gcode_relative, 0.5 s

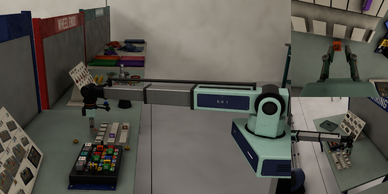R 854 -330 898, -2 -2 -100, -19 98 -2, 33. Base. Camera 556 1092 1578, 0 -95 -32, -100 -1 2

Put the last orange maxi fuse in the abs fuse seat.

G91 G1 X21.0 Y55.9 Z10.3 A0.5 B-3.5 C-6.4 S20.9
